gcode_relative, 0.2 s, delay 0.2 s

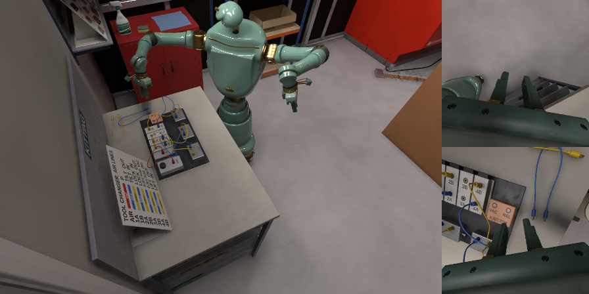R 524 -432 1023, 27 7 -96, -26 -95 -14, 28. L 455 447 1148, -5 39 -92, 99 11 0, 26. Base. Camera 1438 386 2020, -56 -20 -80, -33 94 0

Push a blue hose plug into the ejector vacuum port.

T1 G91 G1 X-2.2 Y-6.6 Z-41.1 A-1.0 B5.1 C-5.5 S28.4
